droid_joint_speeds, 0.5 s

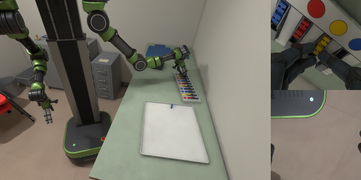R joints -4 -46 121 0 -105 -2, 116 -214 652, 15 3 -99, 98 9 15, 126, tips 0 -75 146, 12 74 147, -12 74 147. L joints 88 36 71 -29 -97 -72, 71 883 860, 16 39 -91, -94 -22 -26, 2, tips 0 12 145, 12 -9 147, -12 -5 145. Torso joints 557. Base. Camera 960 204 1476, -76 22 -62, 25 97 3

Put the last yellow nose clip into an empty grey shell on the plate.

[0.00, 0.00, 0.00, 0.00, 0.00, 0.00, 0.00, 0.000, 0.000, 0.000, 0.000, 0.000, 0.000, 0.000, 0.000, 0.000, 0.00, 0.00, 0.00, 0.00, 0.00, 0.00, 0.93, 0.000, 0.013, 0.001, 0.000, -0.019, 0.004, 0.000, -0.008, 0.000, 0.000, 0.000, 0.000, 0.000]
